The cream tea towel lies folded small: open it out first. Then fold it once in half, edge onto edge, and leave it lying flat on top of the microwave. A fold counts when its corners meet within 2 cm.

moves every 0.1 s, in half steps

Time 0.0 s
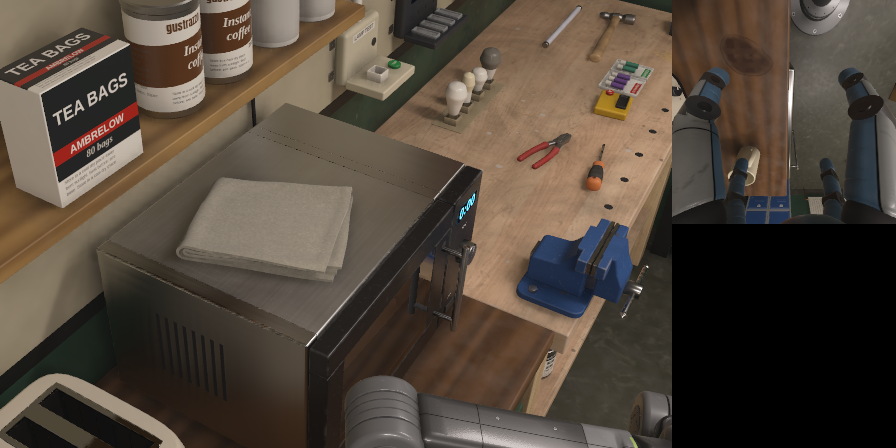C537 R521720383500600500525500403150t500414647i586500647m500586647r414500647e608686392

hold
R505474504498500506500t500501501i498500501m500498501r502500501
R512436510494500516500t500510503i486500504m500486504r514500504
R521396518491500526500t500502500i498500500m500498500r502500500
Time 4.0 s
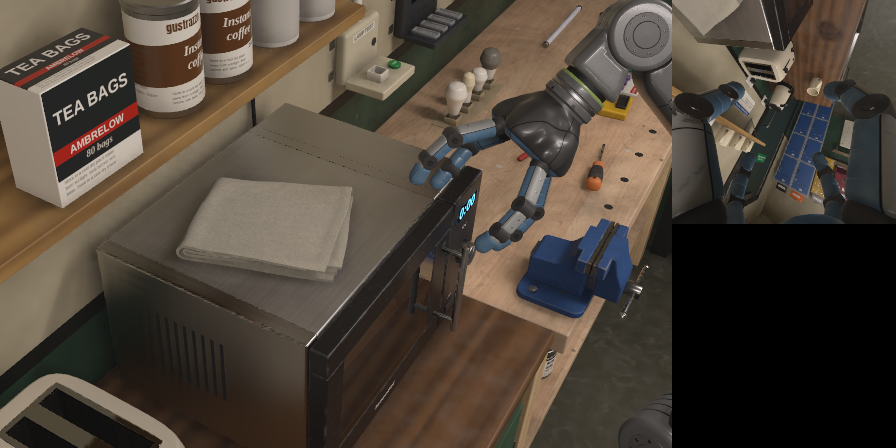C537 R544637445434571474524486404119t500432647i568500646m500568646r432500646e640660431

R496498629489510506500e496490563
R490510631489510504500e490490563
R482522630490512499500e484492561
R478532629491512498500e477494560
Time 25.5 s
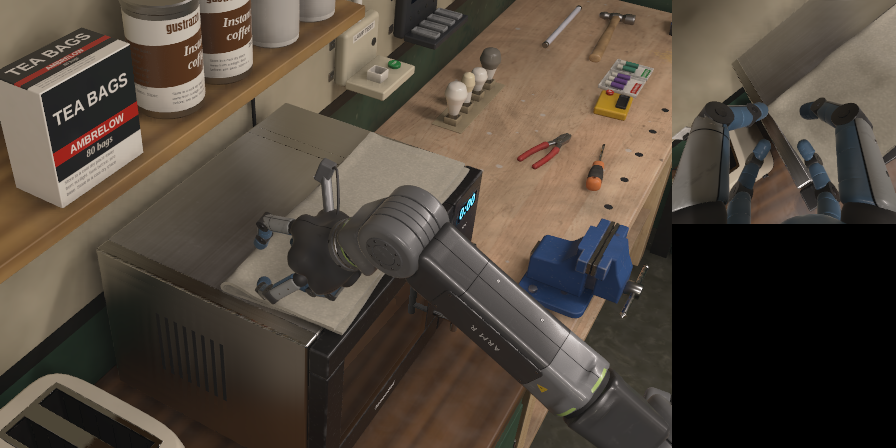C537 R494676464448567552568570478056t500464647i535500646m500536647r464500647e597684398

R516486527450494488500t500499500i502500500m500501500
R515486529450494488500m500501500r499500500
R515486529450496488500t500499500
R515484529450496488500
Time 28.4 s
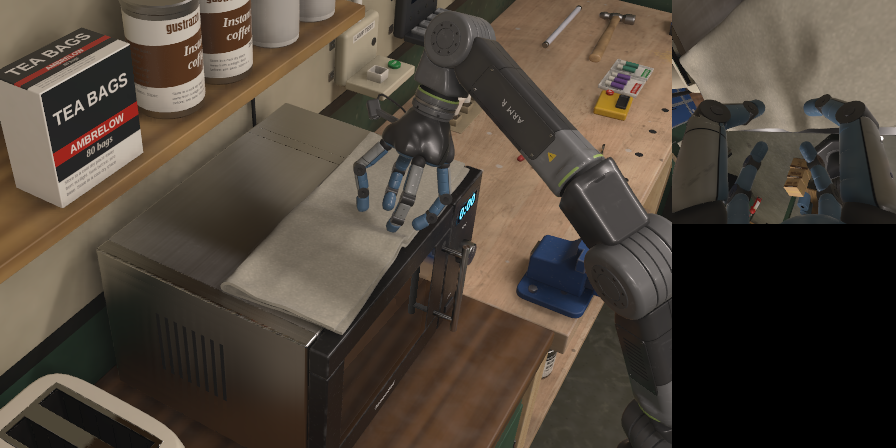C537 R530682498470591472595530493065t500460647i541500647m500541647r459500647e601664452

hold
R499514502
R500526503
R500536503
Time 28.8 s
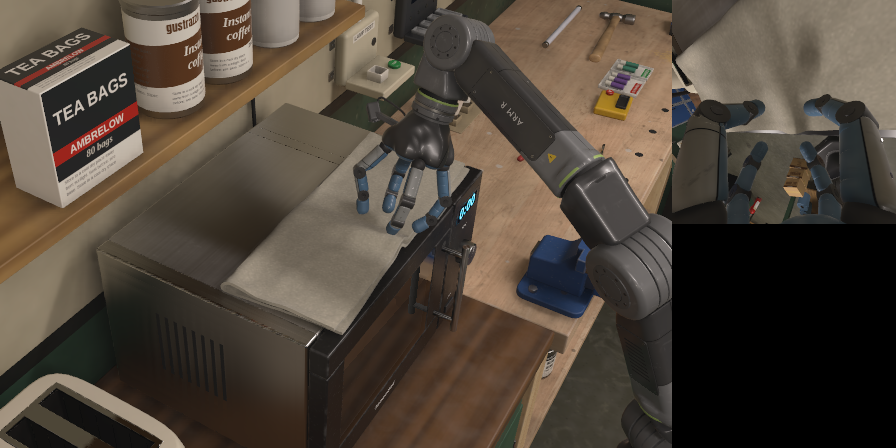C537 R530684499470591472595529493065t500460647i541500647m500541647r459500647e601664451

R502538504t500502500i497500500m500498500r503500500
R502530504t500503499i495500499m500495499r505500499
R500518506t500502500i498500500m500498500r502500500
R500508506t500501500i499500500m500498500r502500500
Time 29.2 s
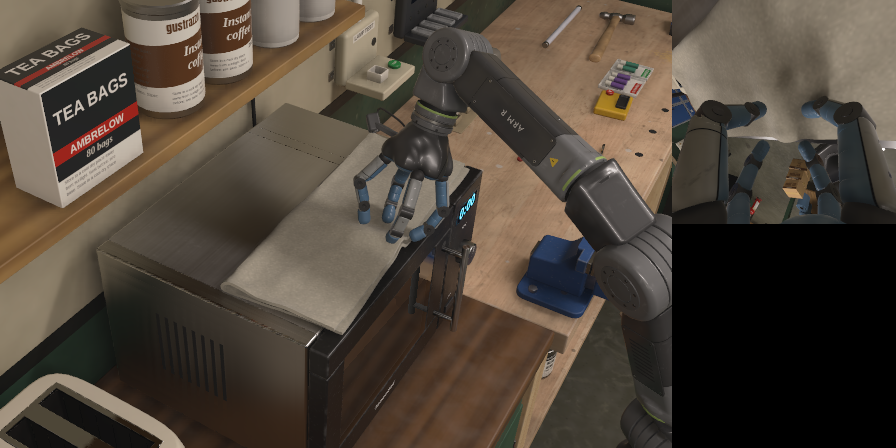C537 R530688499470591472595529493060t500462646i538500646m500538646r462500646e603663450

R499504507t500503499i496500499m500496499r504500499
R499504507t500504500i496500500m500496500r504500500
R499502507t500502500i497500500m500496500r504500500
R499502507t500500501i500500501m500500501r500500501
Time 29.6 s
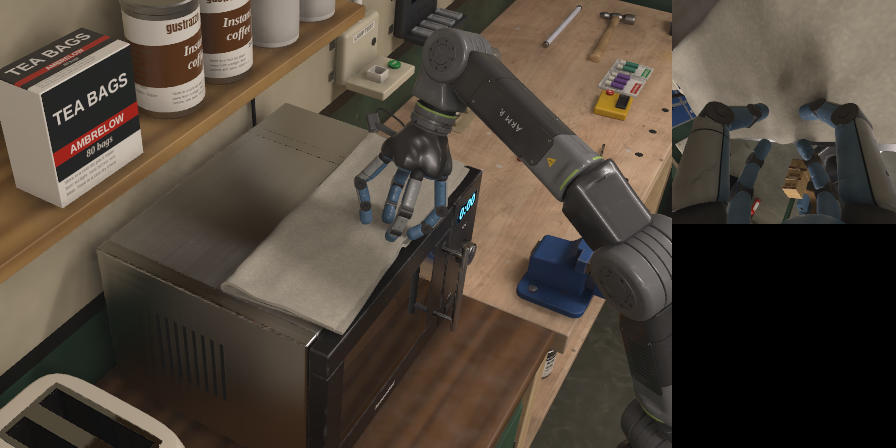C537 R530688500470591472595529493053t500465646i534500646m500534646r466500646e602664451

R499502507t500504500i497500500m500496500r504500500
R501502508t500504500i496500500m500495500r505500500
R501502508t500505500
R501502508t500504500i497500500m500495500r504500500
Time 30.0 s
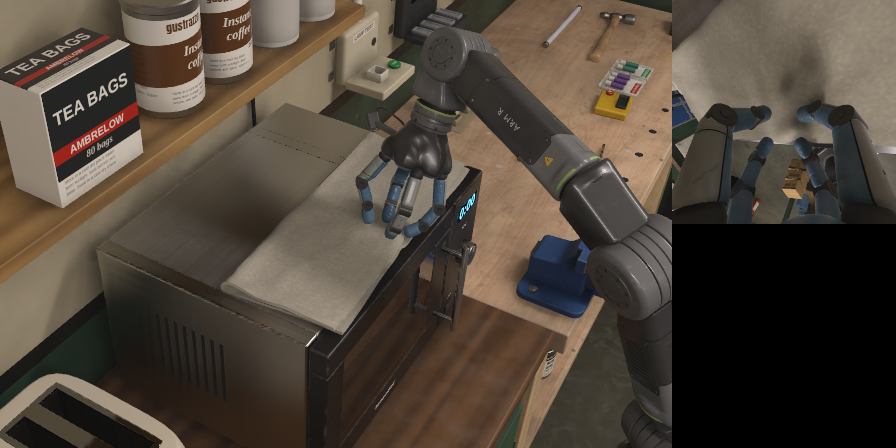C537 R530689501470591472595529493044t500470646i530500646m500530646r470500646e601664451

R499504507t500504500i497500501m500495500r505500500
R499504507t500504500i497500501
R499504507t500504500i496500500m500495500r505500500
R499502507t500504500i495500500
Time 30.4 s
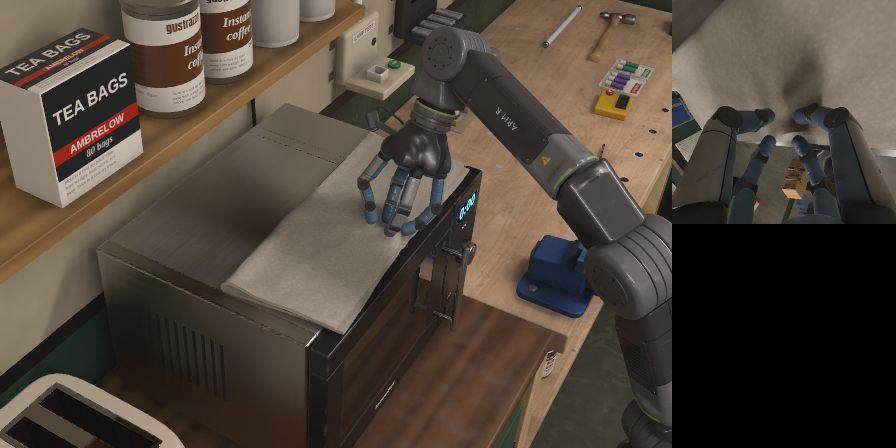C537 R530689502470591472595529493034t500475646i526500646m500525647r476500647e601664452

R499502507t500501499i497500499m500497499r503500499
R499502507t500503499i495500499m500495498r505500498
R502502507t500504500i497500500m500496500r504500500
R502502507t500503501i497500501
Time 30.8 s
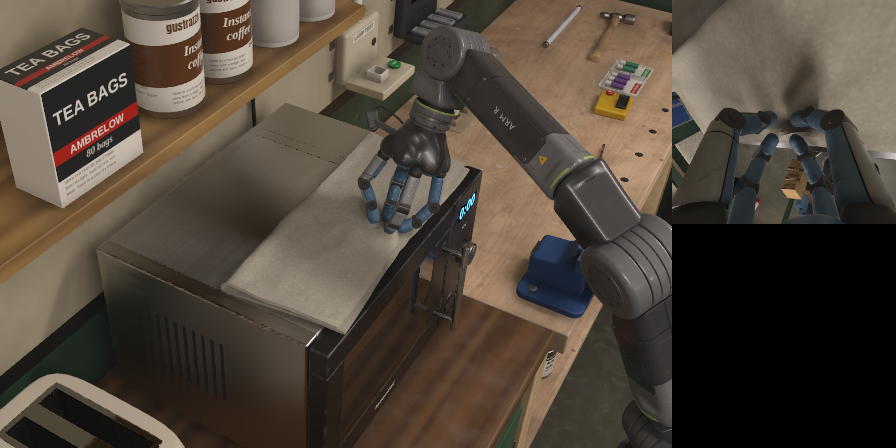C537 R530689503470591472595529493025t500479646i521500646m500520646r480500646e600665452

R502502507t500503501i497500501m500497501r502500501
R499504507t500504500i496500500m500496500r504500500
R499504507t500503500i498500500m500498500r502500500
Rt500503499i495500498m500495498r505500498
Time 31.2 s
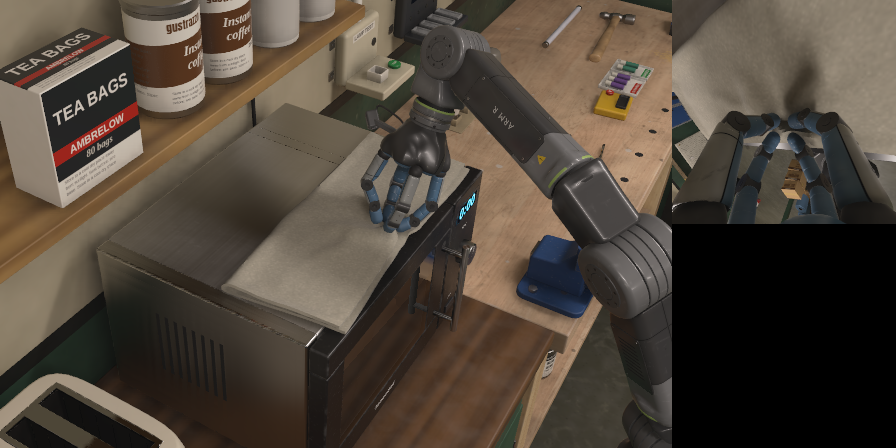C537 R530690504470591472595529493019t500483646i517500646m500517646r483500646e599665453

Rt500501500i499500500m500498500r502500500
Rt500501499i499500499m501497499r502500499
Rt500502499i498500499m501497499r503500499
R500500503t500503501i498500501m501498501r502500501
Rt500501500i499500500m500497499r502500499
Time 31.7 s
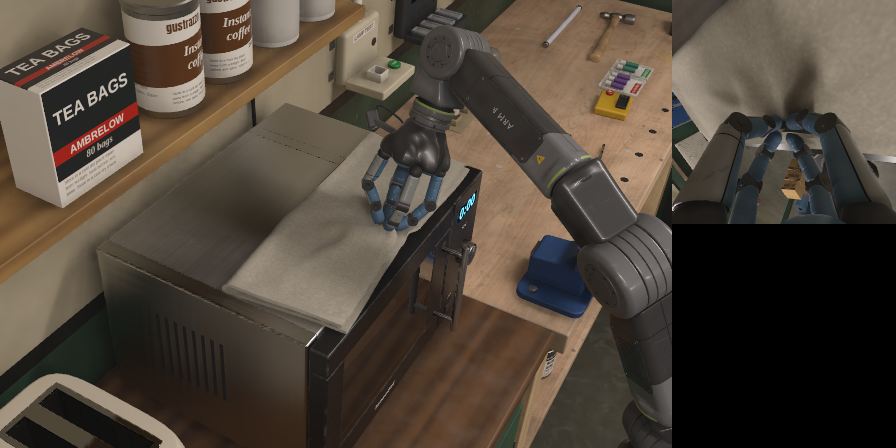C537 R530690505470591472595529493013t500486646i515499646m500515647r486500646e599665453

Rt500501499i497501499m500496498r503500499
Rt500502499i496501499m500495498r504500499
hold
Ri497501499
hold
Rt500501500
Rm501496498r503501498
hold
Rt500502499i497501499
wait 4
R497486503t500504498i493501497m501491496r507500497
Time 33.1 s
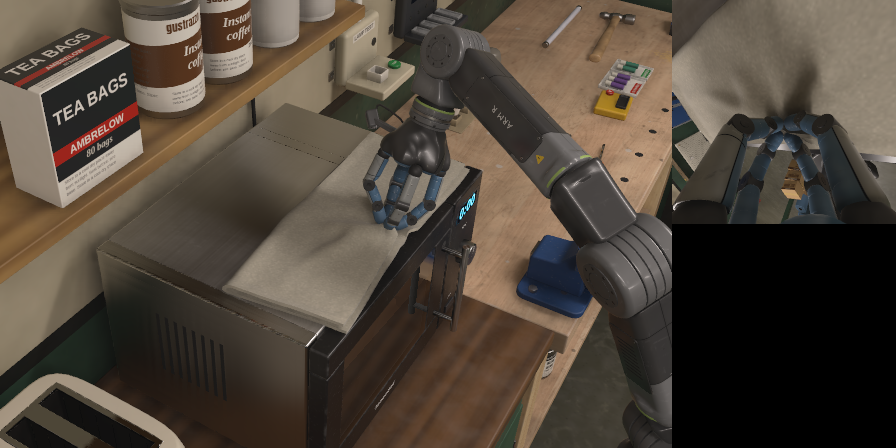C537 R530690505470591472595529493009t500488645i513499645m499513646r488500645e599665453

R493472505t500508496i487501493m501485492r513500493
R489460506t500510494i484501491m501482490r516500491
R489454506e480514535
R489452506t500509495e485512542
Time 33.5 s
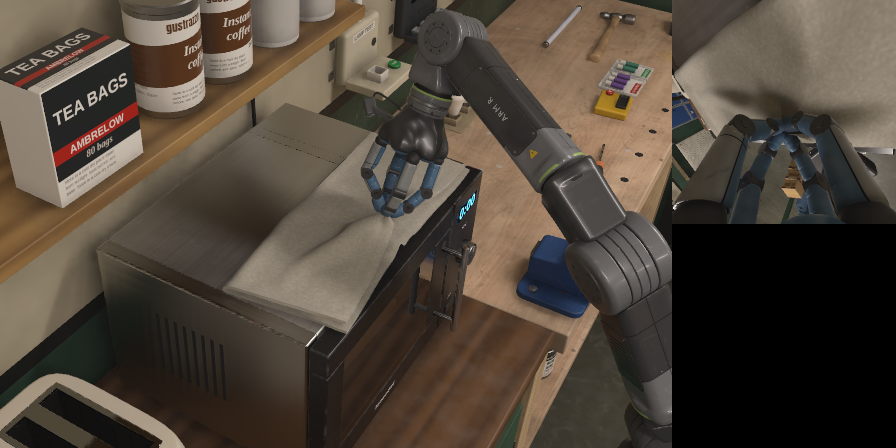C537 R529685506470591472595529493004t500490644i510497644m497510645r492499644e596667456

R489454506e498508551
R492462506e503506545
Re505502531
hold
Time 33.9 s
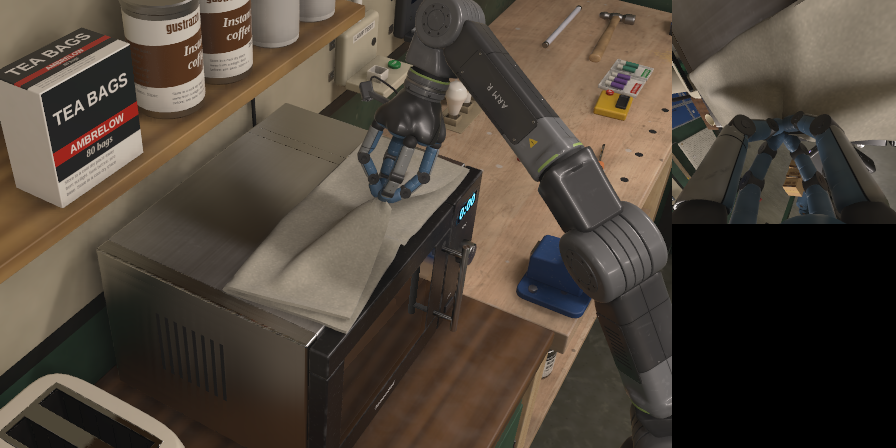C537 R528679507470591472595529493003t500490644i510497644m497510645r492499644e596668462

hold
hold
hold
R490486505500514500500
R482472508500530500500
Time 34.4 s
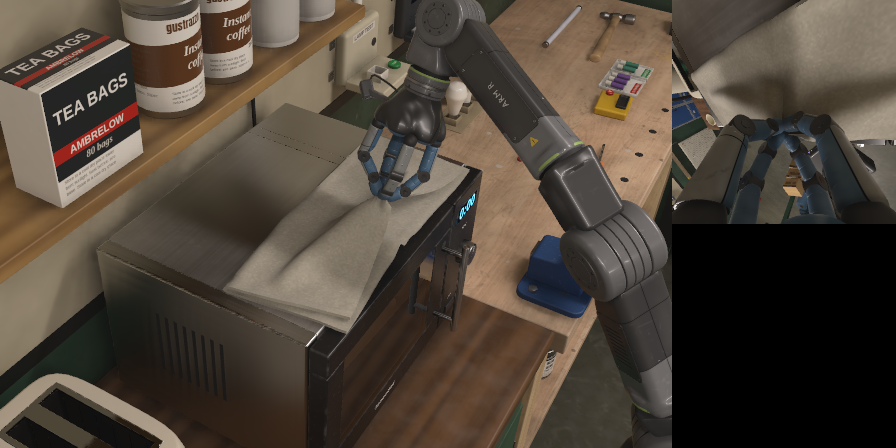C537 R527679507470591472595529492003t500490644i510497644m497510645r492499644e596668463

R474460515500542500500
R470456516499548502500
R466458521498550506500
R463460521494548513500
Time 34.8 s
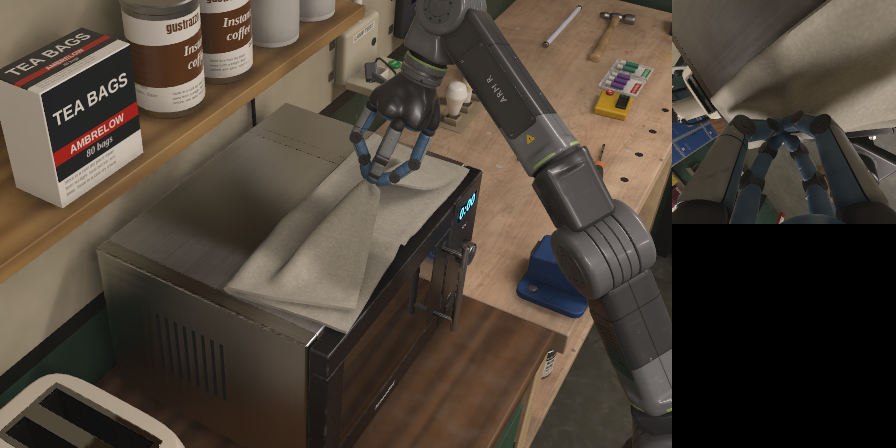C537 R524673509465591478592529474003t500491644i510497644m498510645r492500644e594670466

R461462524491548519500
R458464527490546523500
R454466529492546525500
R447472531493548523500
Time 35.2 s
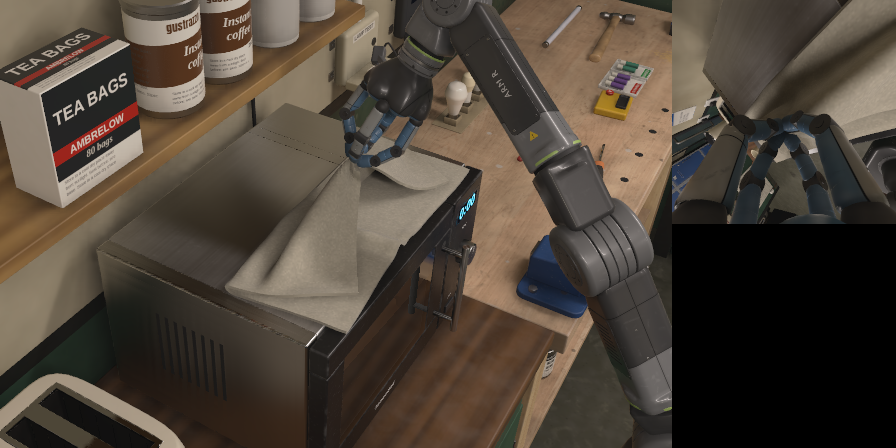C537 R517667513451586486578536449003t500491644i510496644m498510645r493500644e594670467

R444476531497548521500i486504492
R440480533499550520500
R439484534500550518500
R435490536500550518500
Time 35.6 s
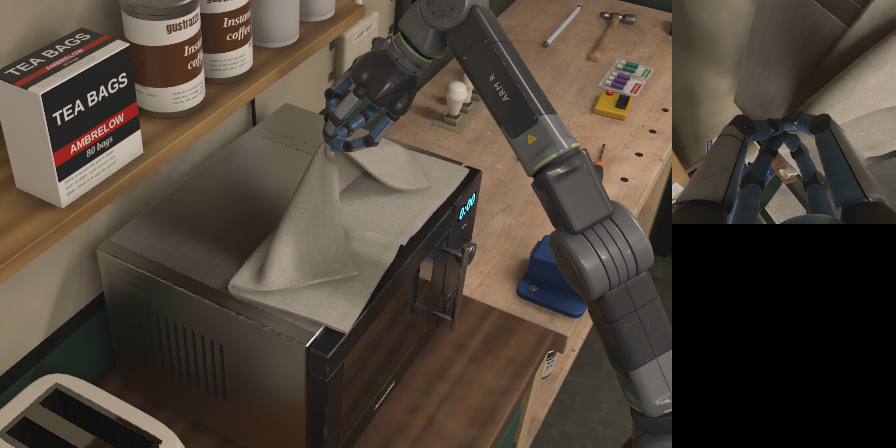C537 R508664518440580498559542432003t500491644i510496644m499509645r493500643e593670465

R435494536501548520500
R436500534503546521500
R441504531506544526500
R447510528508542531500
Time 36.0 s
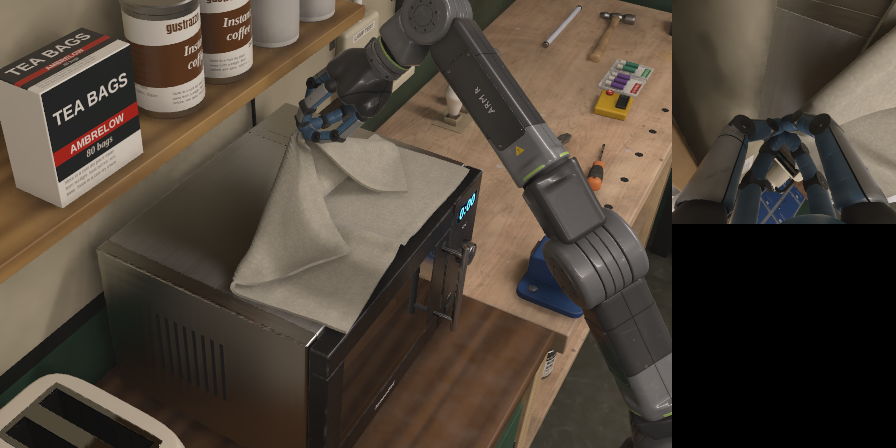C537 R498663524434574514537548420003t500491644i510495644m499509644r493500643e591670461

R452512525511540533500
R452516525511538536500
R451520526514532539500
R447526528517526541500
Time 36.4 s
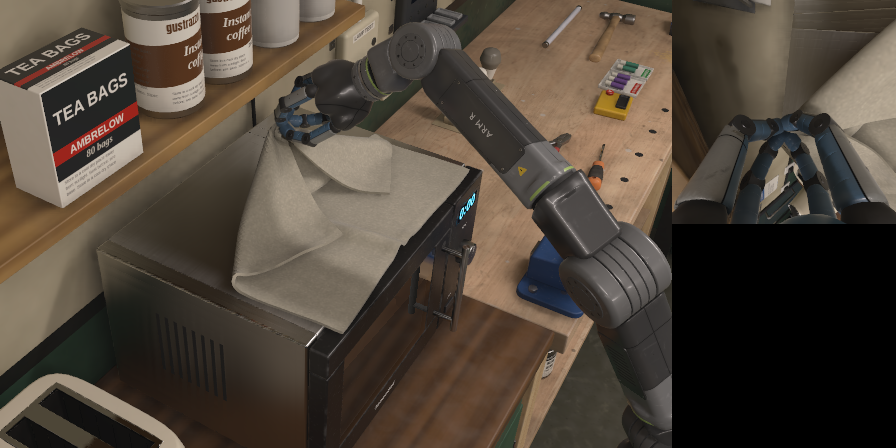C537 R491665528427560531512556418003t500491644i510495644m499509644r493500643e594667450

R441534531518522537500
R440540533515518529500
R434550533505512507500
R433560535493508486500
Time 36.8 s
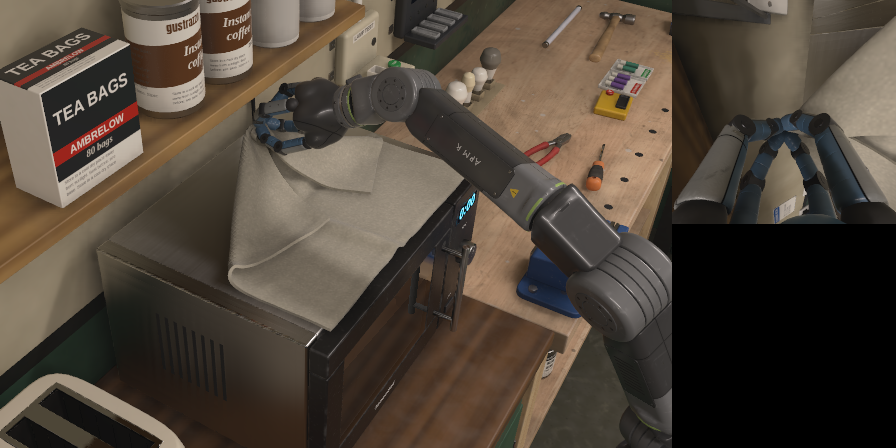C537 R482670533422546543494563422003t500490644i510495644m499509644r493500643e594667445

R436570534485504474500
R444576534484502470500
R451578529484500473500
R458574524487500475500
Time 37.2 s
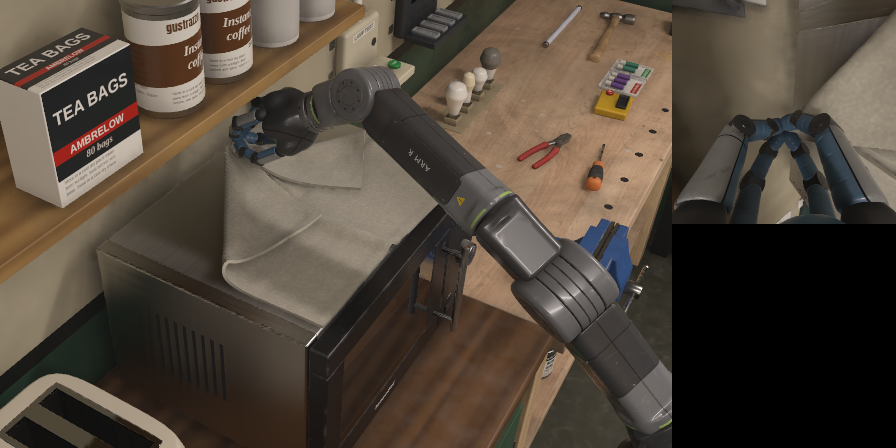C537 R473680538430558540501558418003t500490644i510495644m499509644r493500643e579677454

R470556516490500484500
hold
hold
hold
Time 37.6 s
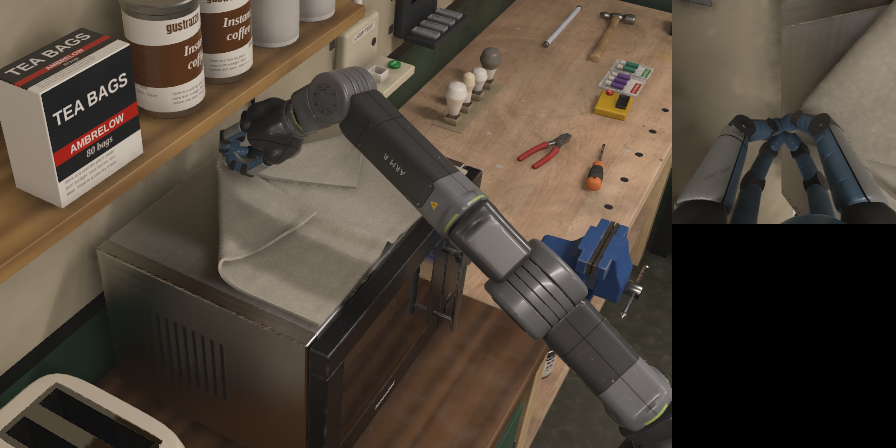C537 R470687540434565538505554416003t500490644i510495644m499509644r493500643e574683461

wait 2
Rt500510494i483505490m501483490r514500491
Rt500511494i482505489m501481489r516500490
R502498501i482503489
Rt500507496i487503493m500487493r510500494
Rt500499500i498503499m500498499r499500500
R500498500t500491502i508503502m500509502r489500503
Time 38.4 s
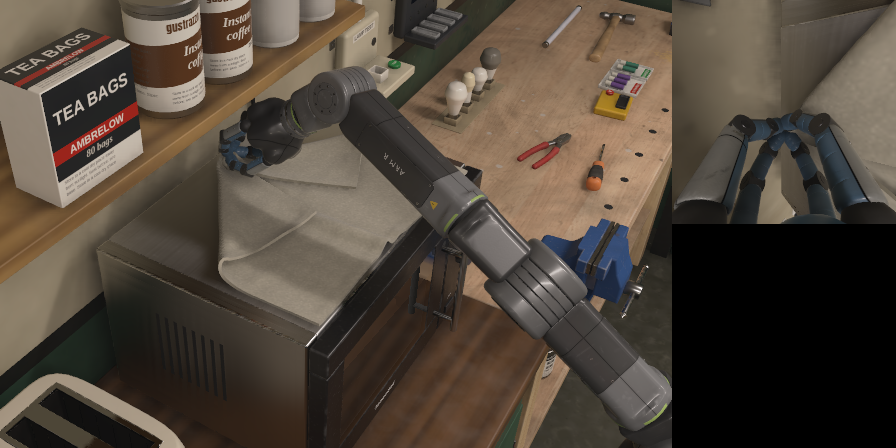C537 R470687540434565537505554416005t500489645i511495645m499510645r492500644e574683461

R500498500t500490502i509506502m501511502r487500503
Ri509506502m501510502
R500498500i504503501m500505501r495500501
Rm500501500
Rt500497500i502499500m500503500r497500500
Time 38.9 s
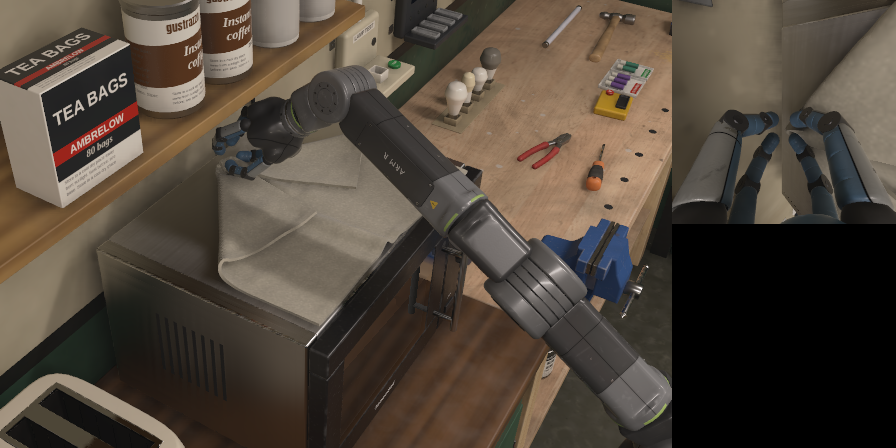C537 R470687540434565538505554416023t500480647i520501647m500519647r480500647e574683461

Rt500497500i503499500m500504500r496500500
Rt500497500r497500500
Ri502500500
Rt500498500i503500500m500504500r498500500
R500498500t500496500i504500500m500506500r496500500
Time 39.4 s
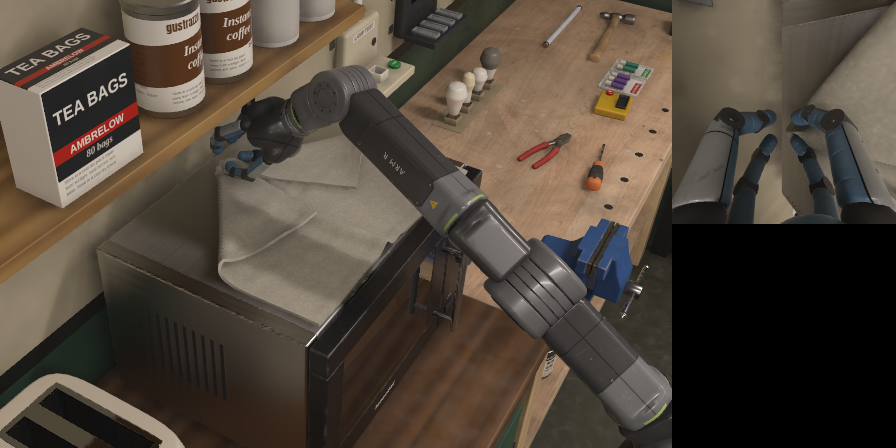C537 R470687540434565538505554416032t500476647i524500647m500524646r476500646e574683461

Rm500507500
Rm500506501
R500496500t500498500i503500500m500506501r497500500
R507476495505500507500t500495500i505500500m500508501r495500500
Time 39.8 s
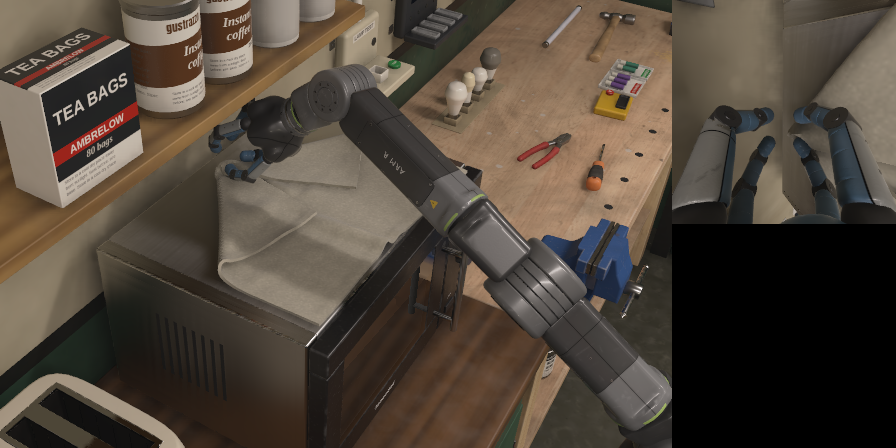C537 R470686540434565538505554416041t500472647i527500647m500529646r472500646e574683462

R516454490507502514500t500497500i503500500m501506501r497500500
R544446480502510507500t500495500i506500500m501509500r495500500
R573450471495522493500t500498500i503500500m500503500r497500500
R600462465486534480500t500496500i505500500r495500500
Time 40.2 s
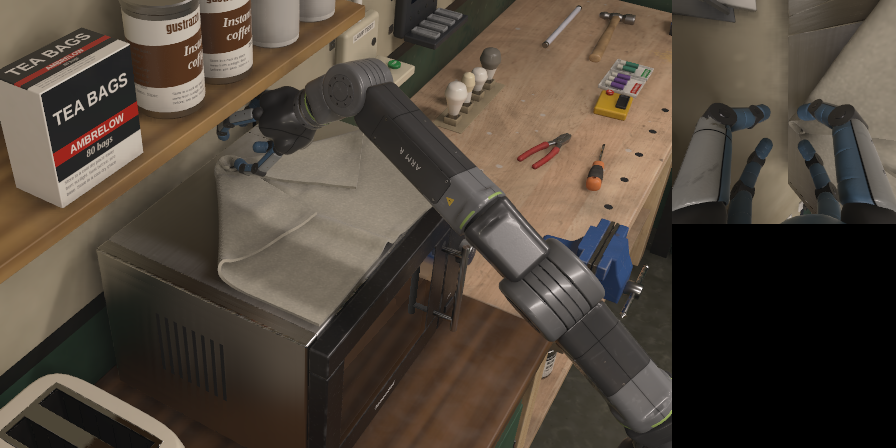C537 R476679538435563542499554416053t500467647i533500647m500537647r468500647e578679456

R611470461483540474500
R612482465478542473500t500497500i503500500r497500500
R607492471477542475500
R602502477476540476500
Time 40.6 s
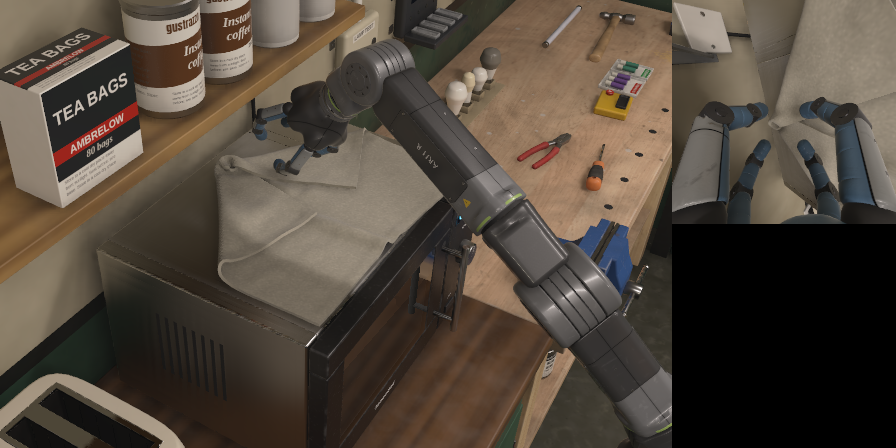C537 R492677533452575546488546412056t500464647i536500647m500536647r464500647e581676451

R596508480474538478500
R594512483474538478500
R591514484473538479500
R590514485473536479500
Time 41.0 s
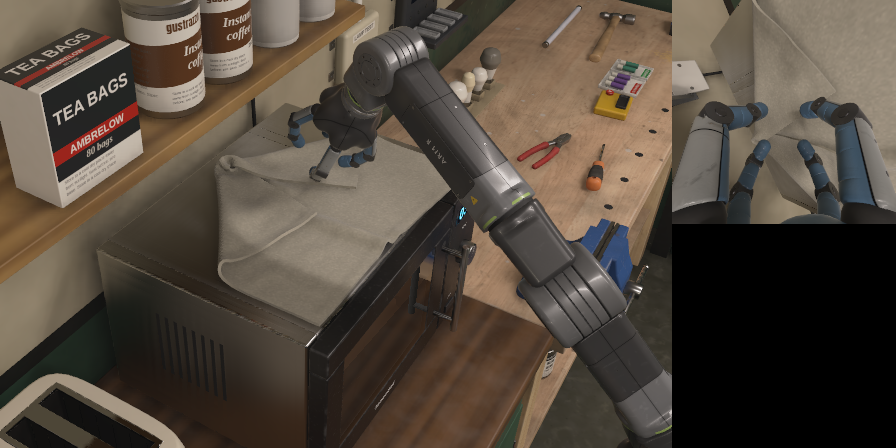C537 R507678530469585543475536410056t500464647i536500647m500536647r464500647e582675450

R586514487473534479500
R564510490479526484500
hold
hold
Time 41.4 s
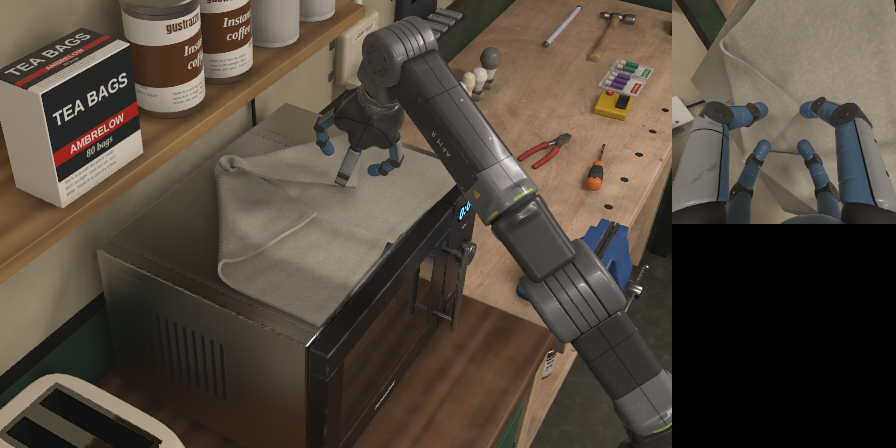C537 R516680528481591537466529411056t500464647i536500647m500536647r464500647e582675451

hold
hold
hold
R506526502
R512550505
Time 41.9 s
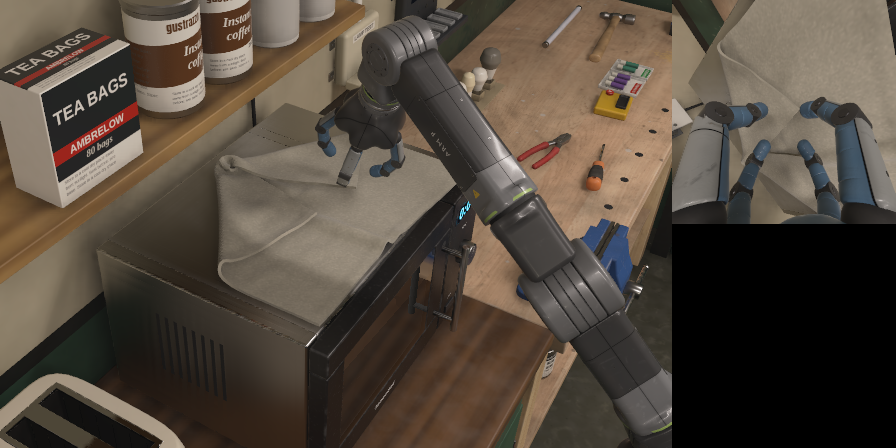C537 R517680528481591537465529411056t500464647i536500647m500536647r464500647e582675451

R513556503e505496449
R509546502e503500460
R504526501
R498514506
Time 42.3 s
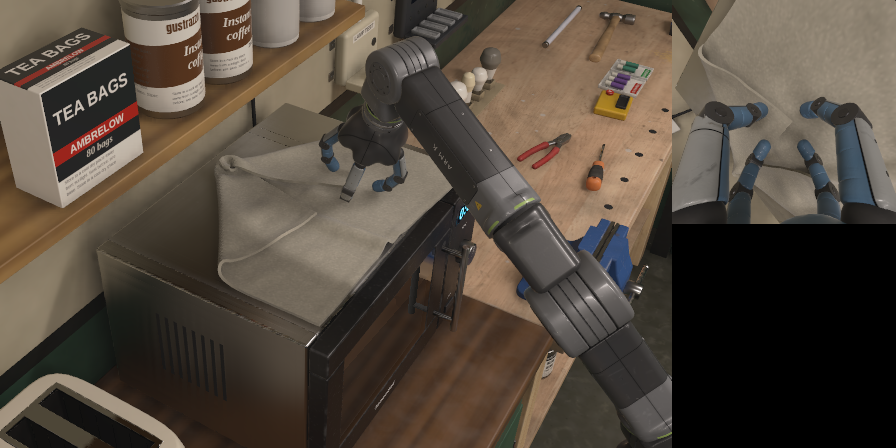C537 R518688529481591537466529411056t500464647i536500647m500536647r464500647e583674445

R486504528501498498500
R471502552
R460500574500496500500
R455500585503496503500t500501500i498500500m500499500r501500500
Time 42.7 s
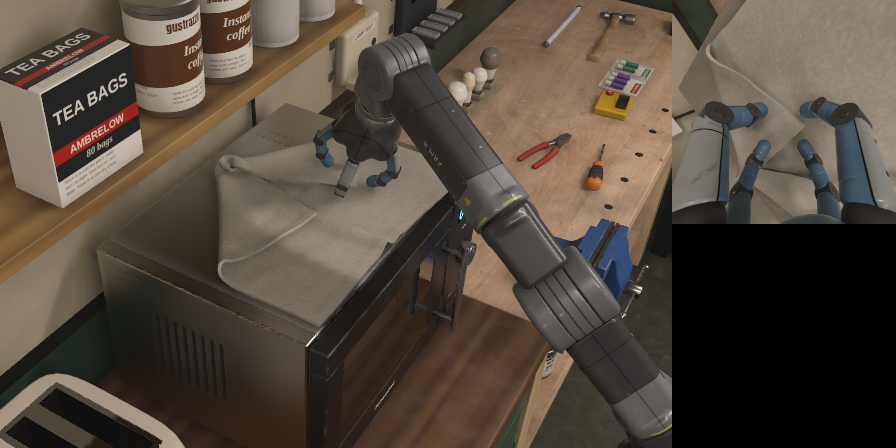C537 R516688532482591537466530411056t500464647i536500647m500536647r464500647e579677451

R454500590510496506500i499500500
R454500590518494510500t500502500i498500500m500498500r502500500
R452498588525494514500t500504499i494500498m500494498r506500498
R454498584528494516500t500501500i499500500m500499500r501500500
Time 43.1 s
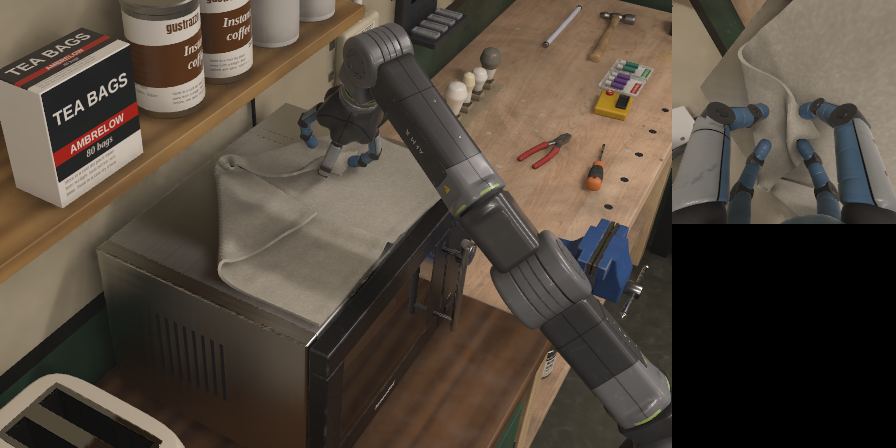C537 R508688547478588542468534412051t500466646i533500646m500534646r467500646e576682465

R466498563522496514500
R479498540
hold
hold
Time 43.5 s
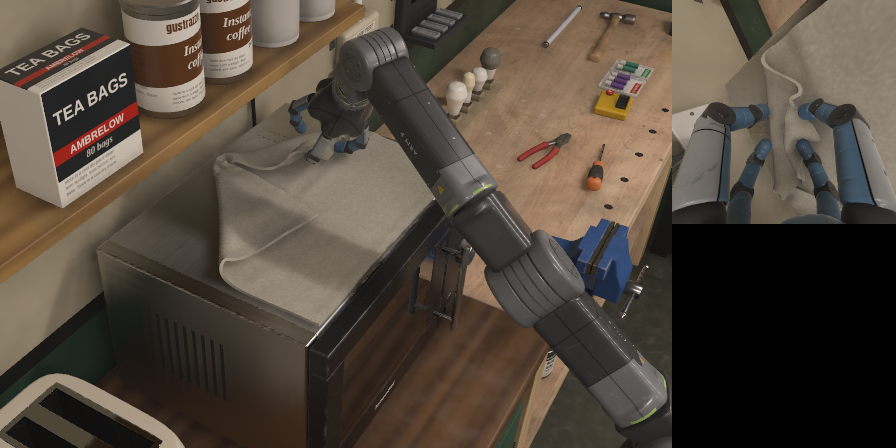C537 R504688555472582550467540415051t500466647i533500647m500534647r466500646e575684467

hold
hold
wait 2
R488500524509500505500i499500500m500499500
R474500549518498510500t500504499i494500498m500494498r506500498
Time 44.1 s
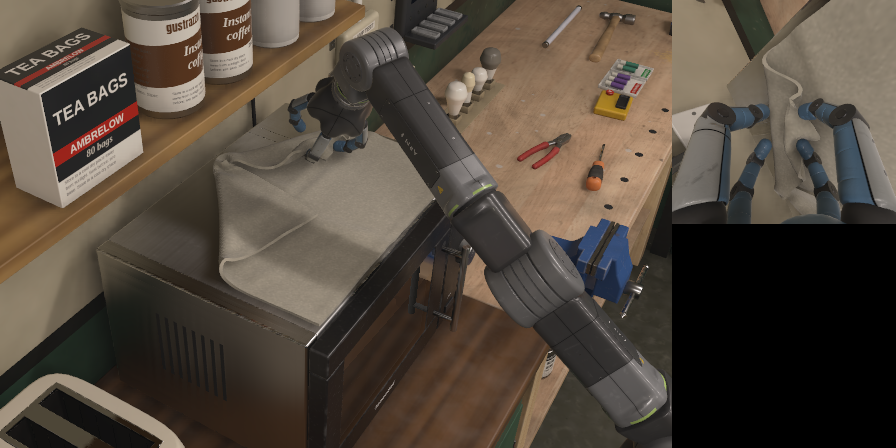C537 R504688556472582550467541415051t500466647i533500647m500534647r466500646e575684467

R463500571527496515500t500502500i498500500m500498500r502500500
R459500578528496516500t500505499i493500498m500493498r506500498
R469500560522496514500t500510496i486500495m500486495r514500495
Rt500499501i502500501m500502501r499500501
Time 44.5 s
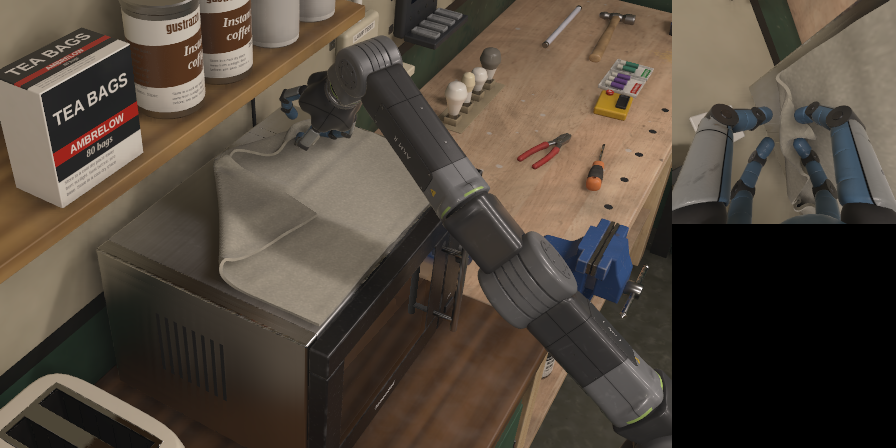C537 R498688566465572560465549420036t500473645i525500644m500525644r474500644e573686469

R491498516
Rt500494502
hold
Rm500501500
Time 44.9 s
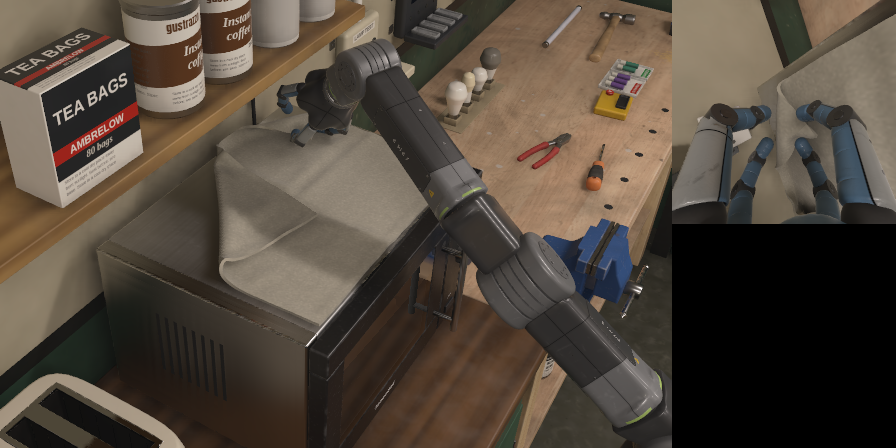C537 R497687569463570561465550421047t500469646i531500647m500531647r470500646e573687469

hold
hold
hold
hold
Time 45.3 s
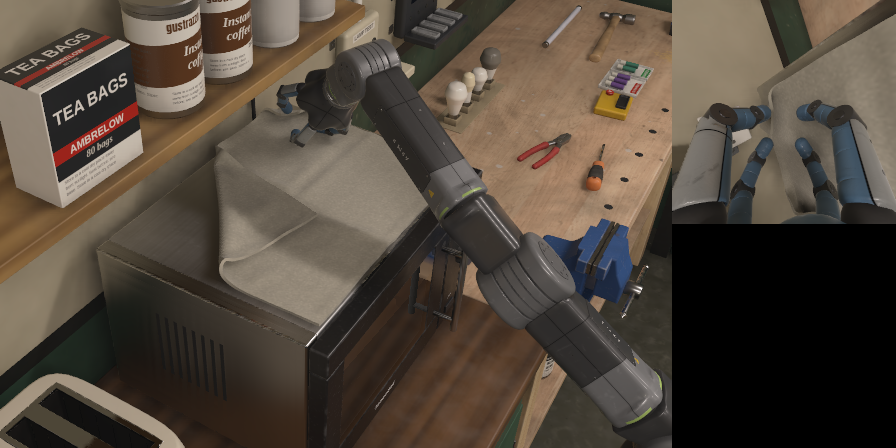C537 R497687569463570561465551421047t500469646i531500647m500531646r469500646e573687469

hold
hold
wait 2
R505476488506496502500t500498500i502500500m500502500r498500500
R508454472510492506500r497500500
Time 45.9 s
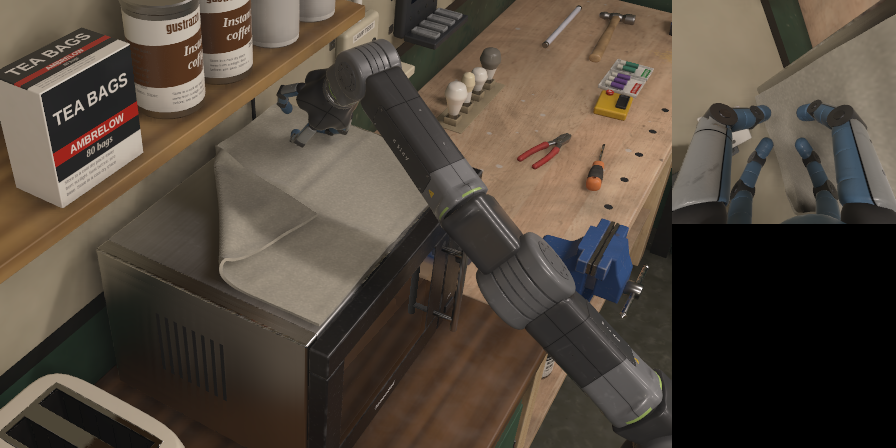C537 R497687568463570561465551421048t500468646i532500647m500532646r469500647e573686469

R512448452509480502500i502500500
R512460437500468497500t500499500i502500500m500502500r498500500
R512476428492458488500
R510484421488452484500t500499500r499500500
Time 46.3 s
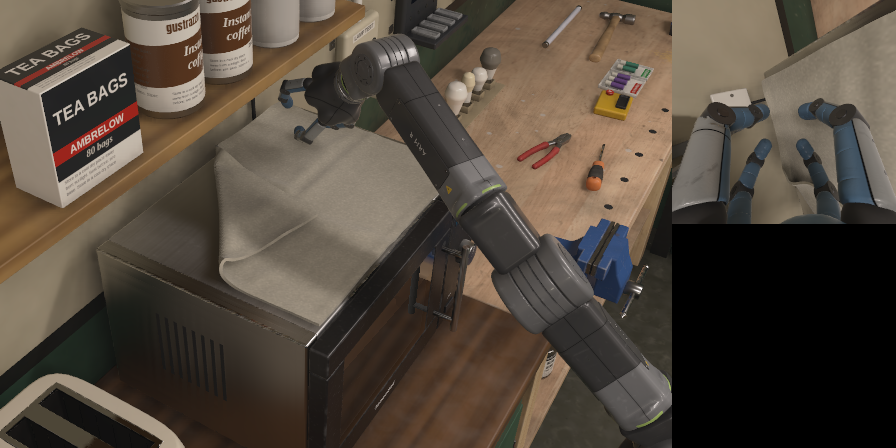C537 R498681562457568560472553420051t500466646i534500647m500534647r466500647e577680461

R508486420486450483500i501500500
R507488419486450483500t500498500i501500500m500501500r499500500
R508488420486450483500t500499500r499500500
R508488420486450483500t500499500i501500500m500501500r498500500
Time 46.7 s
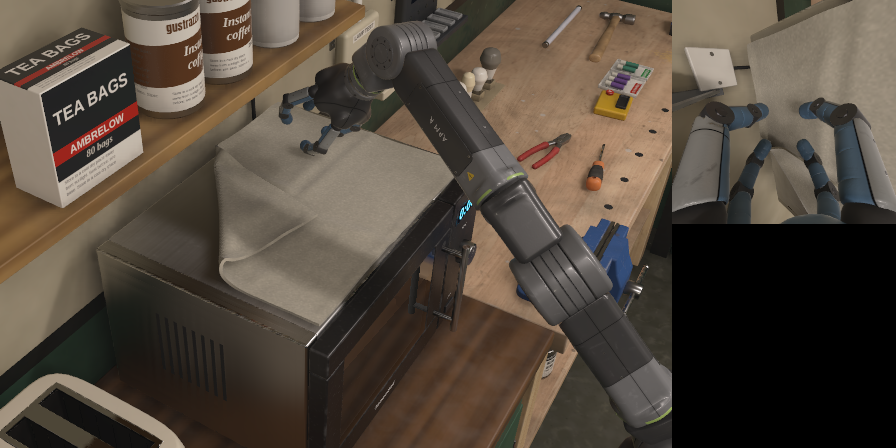C537 R499679548449576541501548412054t500465646i535500647m500535647r465500647e581676461

R510488421486450483500m500501500r499500500
R508490420486450483500
R511498420489450482500
R510508418492450482500
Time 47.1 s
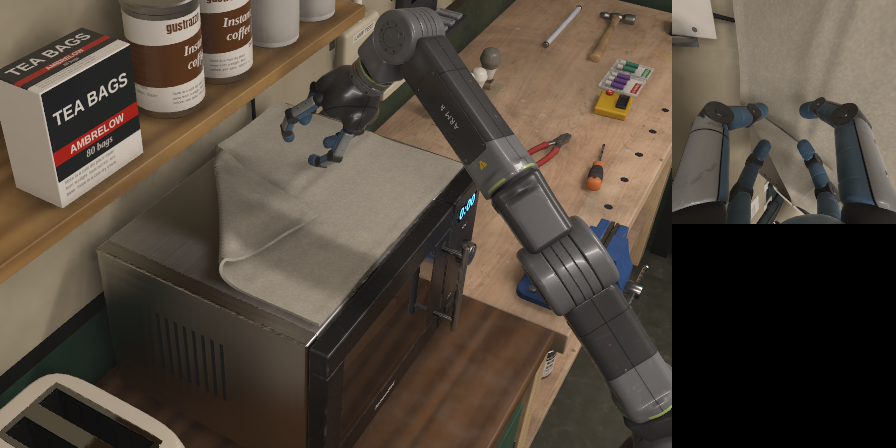C537 R501677536449583523527541413055t500464646i535500647m500536647r464500647e584675464

R511516417496450483500
R510520416496448483500
R511520414496448483500
R510522418497450482500
